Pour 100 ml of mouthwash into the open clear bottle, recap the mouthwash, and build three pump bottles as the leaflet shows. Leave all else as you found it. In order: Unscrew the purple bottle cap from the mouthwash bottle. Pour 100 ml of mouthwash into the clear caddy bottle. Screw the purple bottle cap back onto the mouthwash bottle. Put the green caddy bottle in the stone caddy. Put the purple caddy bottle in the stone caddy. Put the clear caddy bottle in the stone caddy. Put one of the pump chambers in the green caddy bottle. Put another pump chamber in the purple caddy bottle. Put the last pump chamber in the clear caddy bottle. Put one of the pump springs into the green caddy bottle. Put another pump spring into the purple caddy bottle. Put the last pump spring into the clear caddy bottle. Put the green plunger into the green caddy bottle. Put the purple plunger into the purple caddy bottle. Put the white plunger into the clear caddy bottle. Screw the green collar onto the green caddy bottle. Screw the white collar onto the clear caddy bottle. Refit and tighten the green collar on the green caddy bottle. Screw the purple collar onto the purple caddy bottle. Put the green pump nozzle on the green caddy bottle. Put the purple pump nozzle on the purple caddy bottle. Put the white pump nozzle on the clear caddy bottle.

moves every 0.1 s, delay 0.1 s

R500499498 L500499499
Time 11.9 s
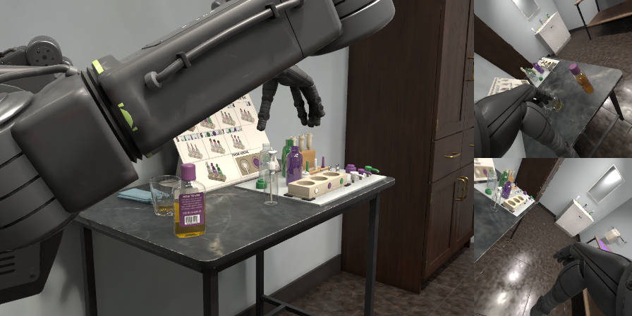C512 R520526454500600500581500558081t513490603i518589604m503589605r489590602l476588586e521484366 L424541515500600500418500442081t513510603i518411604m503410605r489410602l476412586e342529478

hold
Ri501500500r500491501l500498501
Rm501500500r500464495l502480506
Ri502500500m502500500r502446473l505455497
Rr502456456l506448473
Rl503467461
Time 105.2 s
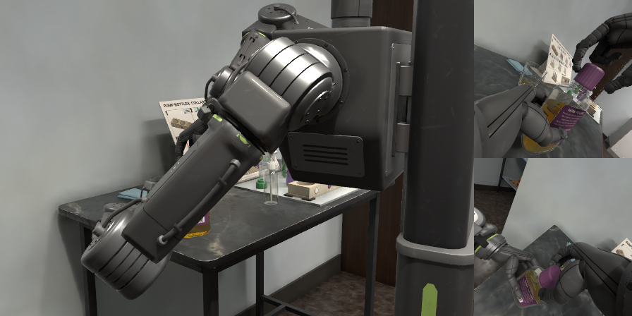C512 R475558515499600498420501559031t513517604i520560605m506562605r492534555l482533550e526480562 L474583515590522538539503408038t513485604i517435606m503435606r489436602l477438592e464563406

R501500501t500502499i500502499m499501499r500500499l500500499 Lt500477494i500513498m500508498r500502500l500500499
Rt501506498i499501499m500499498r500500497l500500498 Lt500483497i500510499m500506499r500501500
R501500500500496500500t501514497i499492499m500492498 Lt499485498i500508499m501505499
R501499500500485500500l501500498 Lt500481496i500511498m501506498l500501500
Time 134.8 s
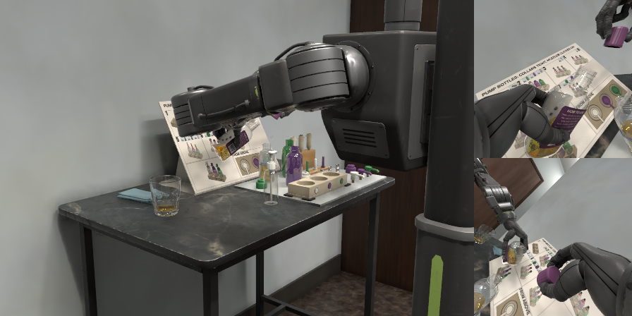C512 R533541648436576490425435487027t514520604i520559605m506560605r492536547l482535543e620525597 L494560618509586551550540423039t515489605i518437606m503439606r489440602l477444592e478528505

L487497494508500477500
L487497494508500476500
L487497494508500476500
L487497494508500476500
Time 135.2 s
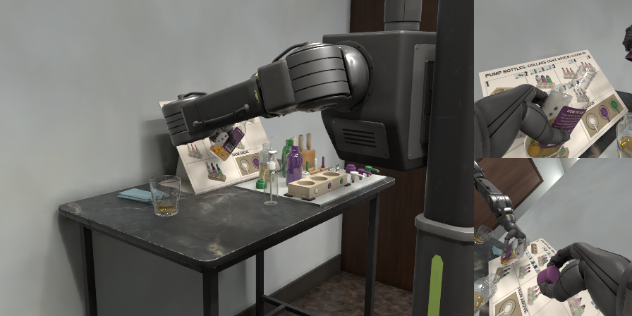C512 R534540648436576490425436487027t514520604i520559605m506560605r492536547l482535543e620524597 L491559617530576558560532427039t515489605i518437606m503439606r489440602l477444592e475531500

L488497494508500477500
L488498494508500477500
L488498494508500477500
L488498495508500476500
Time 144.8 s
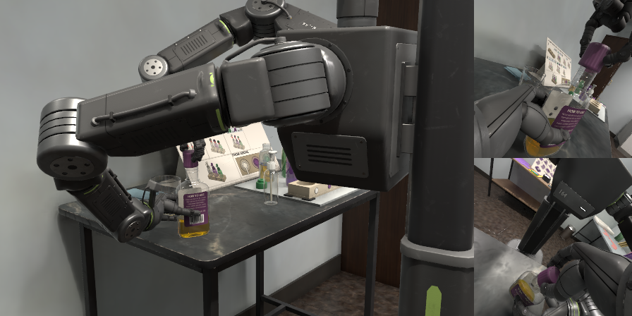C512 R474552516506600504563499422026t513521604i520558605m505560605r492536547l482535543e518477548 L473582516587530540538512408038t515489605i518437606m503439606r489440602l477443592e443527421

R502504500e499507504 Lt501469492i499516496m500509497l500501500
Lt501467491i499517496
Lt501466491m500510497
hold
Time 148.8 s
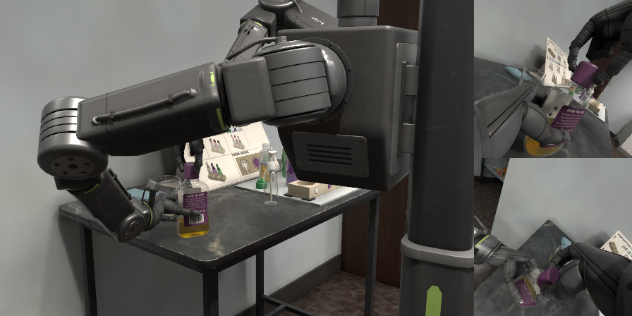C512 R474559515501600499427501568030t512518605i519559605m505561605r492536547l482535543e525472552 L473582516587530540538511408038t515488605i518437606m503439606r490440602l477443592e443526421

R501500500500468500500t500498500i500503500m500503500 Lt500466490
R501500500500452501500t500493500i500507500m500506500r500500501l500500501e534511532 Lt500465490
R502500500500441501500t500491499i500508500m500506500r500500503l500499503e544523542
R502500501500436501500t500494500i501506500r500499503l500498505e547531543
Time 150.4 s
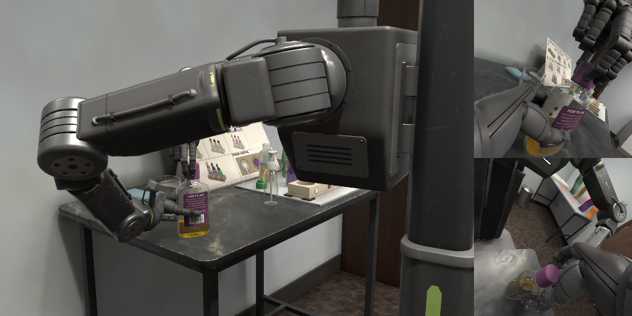C512 R474559516501600500516499401046t512510605i520568605m505568605r492534555l482533550e533502568 L473583516587530540538511408039t515489605i518437606m503439606r490440602l477444592e443526421

R501499498500443500500e452460459 Lt499473494
R500498499500462500500 Lt499470493i500515497m500508498
R500498501 Lt499468492i500516496r500503499
Lt500467491m501509497
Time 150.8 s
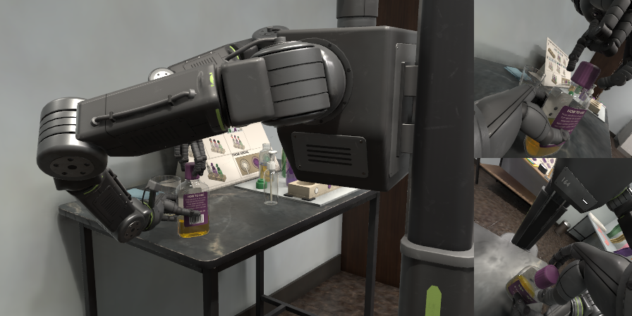C512 R474559515501600499561498421046t512510605i520568605m505568605r492534555l482533550e522493558 L473583516587530540538512408038t515489605i518437606m503439606r490440602l477444592e443527421

Ll500502499
hold
Rt500502500i500498500m500498500
R502500499501500501500t500505500i500495500m500495500 Lt500466491i499517496l500501500
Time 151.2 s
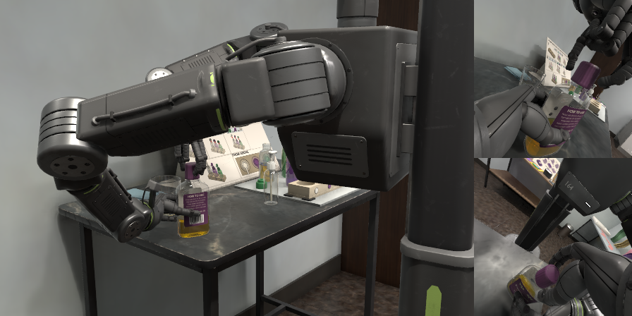C512 R474559515501600499563499422045t512510605i520568605m505568605r492534555l482533550e521492558 L473583516587530540538511408038t515489605i518437606m503439606r490440602l477444591e443527421

R503500499502500501500
R504500499502500501500t500505500i500495500m500495500
Rt500504500i500495500m500495500 Lt500467491i499516496
Rt500504500m500495500
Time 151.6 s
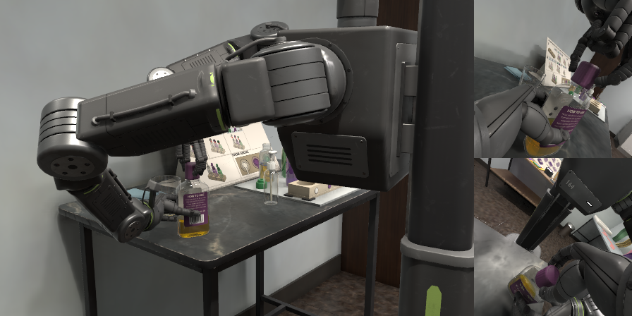C512 R475559515500600501563501422033t512516605i520561605m505562605r492534555l482533550e522491558 L473583516587530540538511408038t515489605i518437606m503439606r490440602l477444592e443527421

R501499500500501500500t500504500i500497500e499496498 Lt499468492
R501500500500512500500t501511498i499496499m500496499
R501500500500526501500t503530489i498487496m500488495r500500498l500500498
R501500500500543501500t506544477i498478492m499481490e530502523
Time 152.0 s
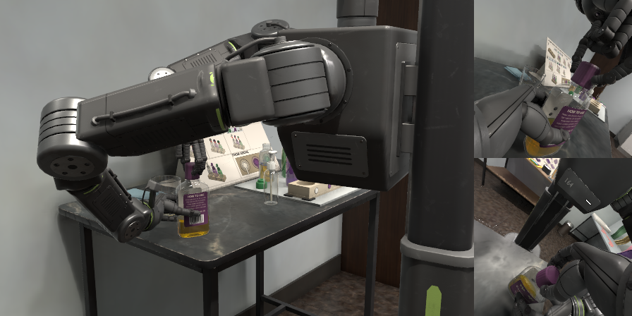C512 R475559515500600501554501416027t512519604i519559605m505558605r492534555l482533549e523490559 L473582516587530540538512408038t515489605i518437606m503439606r490440602l477444592e443527421

R501500500500557501500t506538482i498481493m499483492r500500498e541507530
R501499500499566501500t506534485i498481494m500483493r500500498l500500498
R501499500499570501500t505528490i497485496m501487496r500500498e546495524
R501499499499571502500t504520494i498489498m501491498r500500498l501500498 Lt500467491
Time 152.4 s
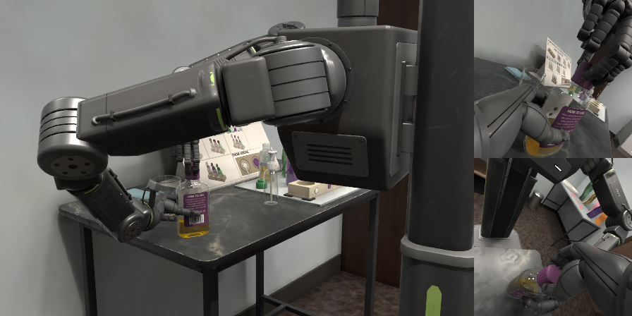C512 R475559516500600503491503400025t511520604i521558605m505558604r492534552l482533547e536490568 L473582516587530540538512408038t515489605i518437606m503439606r490440602l477444592e443526421

R501499498499570502500t503514497i498492499m500494499r500500498l501501498e527461499
R501499497498557502500t503510498i498494499m500495499r500500498
R501499497497542502500t502507498i499495499m500497499r500500498l500500498
R501499498498530502500t502506499i499497499m500498500r500501498l500500498e490449468
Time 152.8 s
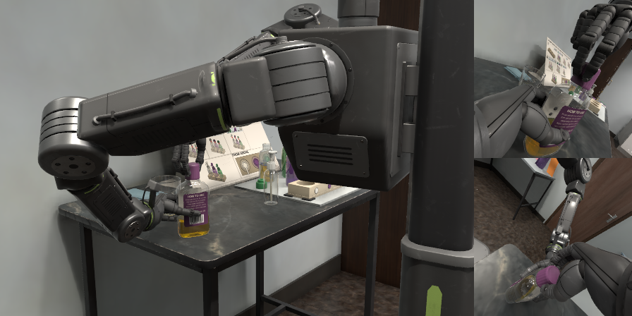C512 R475559515500600502431502428027t512518604i520558605m505558605r492534550l483534545e543477566 L473582516587530540538512408038t515489605i518437606m503439606r490440602l477444592e443527421

R502499499499524501500t502505499m500499500l499501499e488457468
R503499499500521500500t503507499r499501500l500501501e493476481
R503500498500520500500t503511498i499496499m500497499l500500501
R502500498500524500500t503514497i499494499m500494498r500501500
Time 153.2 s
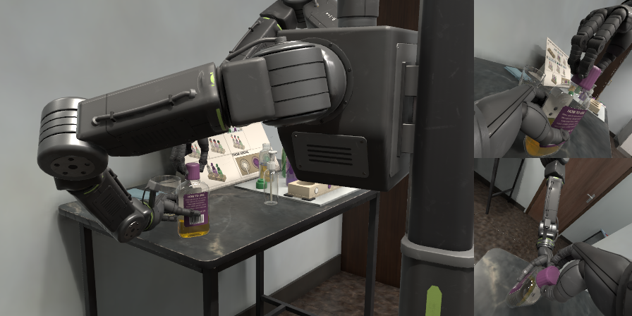C512 R475559515501600501415501448028t511518604i520559605m505558605r491535549l482534544e541467560 L474582516587530540538512408038t515489605i518438606m503439606r490440602l477443592e443527421

R500500500500538501500t504517496i499492498m500492497r500501499l500500499
R499500501501554502500r500501498
R498499501501565503500t505515497m500493498e479531505
R498499501501571503500l500501499
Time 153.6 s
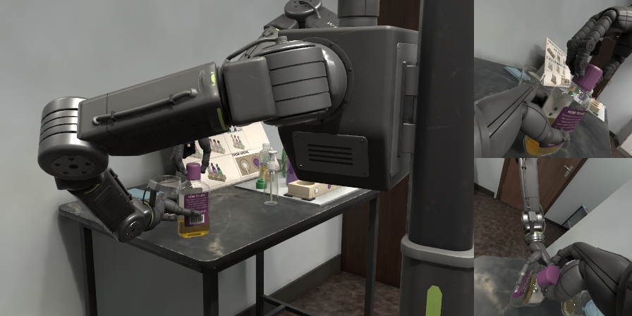C512 R475560515502600501400502495026t512519604i520558605m505558605r492536547l482534543e541479566 L474582516587530540538512408038t515489605i518438606m503439605r490440602l477443592e443527421

R499499499500572503500t504516496i499491498e450498469
R500499499501567502500e448479454
R500499499502548502500t503514497i499492498
Rt503512497i498493498m500494498e477484472
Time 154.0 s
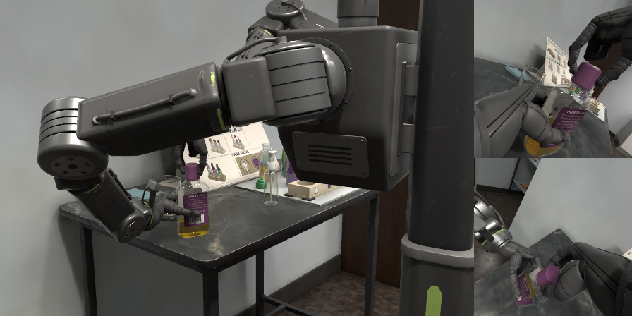C512 R475559515500600500422500562026t512519604i520558605m505558605r492536547l482535543e527476556 L473582516587530540538512408038t515489605i518438606m503439605r490440602l477443592e443527421

R501499500t503511498i498494499
Rt503510498i499494499m500495499
Rt503511498i499493499
hold
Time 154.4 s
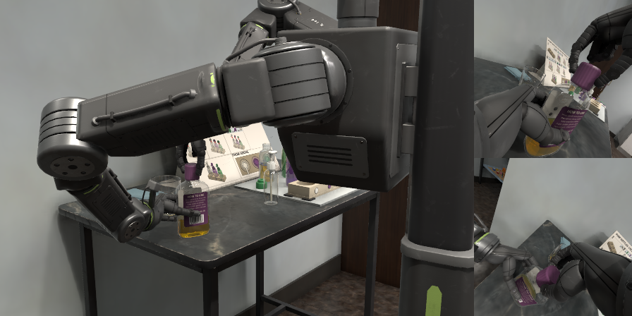C512 R475559515500600501428499569027t512519604i520559605m505558605r492536547l482535543e525474552 L473582516587530540538512408038t515489605i517438606m503439605r490440602l477443592e443527421

Rt501505499i499497499m500497499
Rt500499500i500501500m500500499
Rm500501500
Rt500498500i500502500m500502500
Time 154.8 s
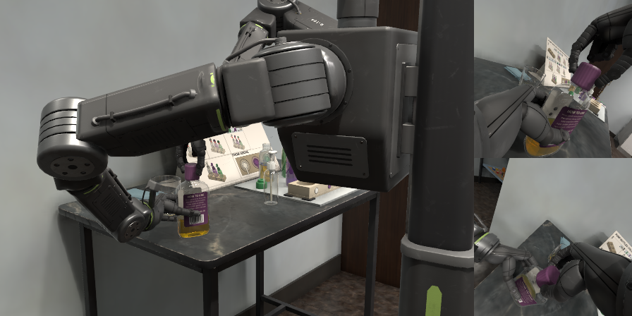C512 R475559515500600501428499569030t512517604i520560605m505559605r492536547l482535543e525474552 L473582516587530540538512408038t515489605i517438606m503439605r490440602l477443592e443527421

Rt500498500i500502500m500502500 Lt501467491m499508498r500502500
Rt500497500i500503500m500503500
Rt500493500i500507500m500509500r500500502l500500502
Rm500509500r500498505l500498504
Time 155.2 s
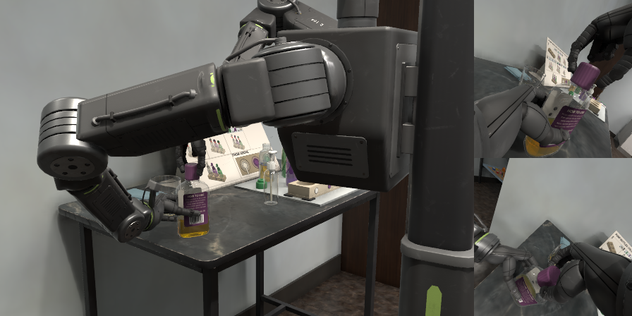C512 R475559515500600501428499569037t512514604i520564606m505564605r492536547l481535543e525474552 L473583516587530540538512408038t515489605i517437606m502439606r489440602l477443592e443527421

Rt501496500m500506500r500499503l501497504
Rm500501500r500498505l501498504
Ri500501500r500499504l500500502
Rr500499504l500500502
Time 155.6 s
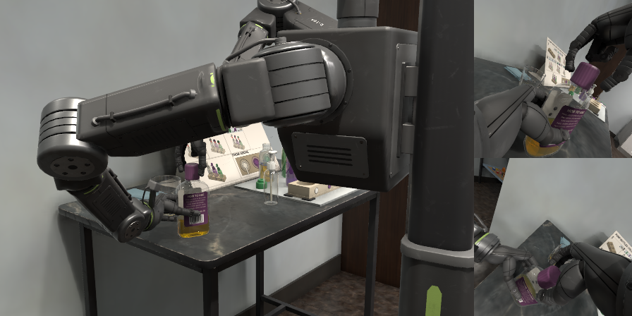C512 R475559515500600501428499569046t513510604i520568605m505569605r492534553l482533548e525474552 L473583516587530540538512408038t515488605i517437606m502439606r489440602l477443592e443527421

R501500500500496500500
R501500500500490500500l501500501
R501499500500477500500l501500501
R501499500500460500500
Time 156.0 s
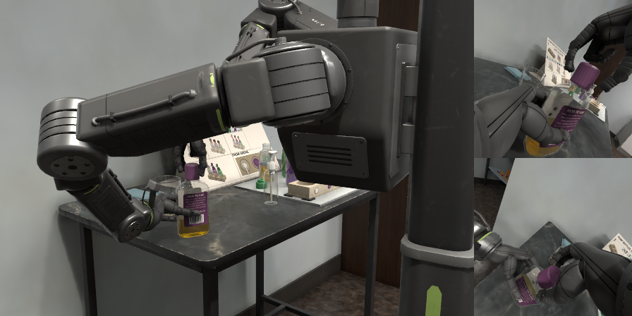C512 R475559515500600501421499562046t513510604i520569605m505569605r492534555l482533549e526474554 L473583516587530540538512408038t515488605i517437606m502439606r489440602l477443592e443527421

R501499500500446499500l500500501e540514536
R502500500500438499500e547522541
R502500500500436500500e546527538
R502500501500436500500e539529530
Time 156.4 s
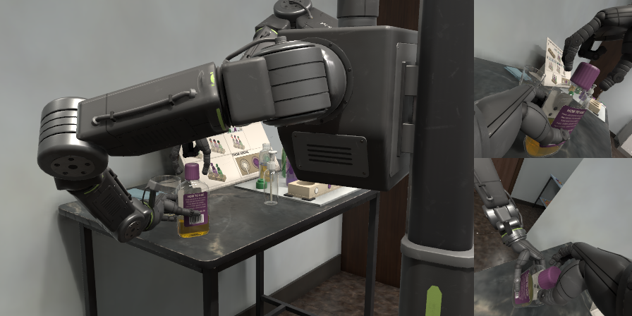C512 R475560515502600502400502504046t513510604i520569605m505569605r492534555l482533550e539479565 L473583516587530540538512408038t515488605i517437606m502439606r489440602l477444592e443527421

R501499500499439500500e528519520
R499498501499443501500e516515512
R497498500498446502500e509529512
R497498500498445502500e503545513 Lt499468491i501516496m501508498r500503499
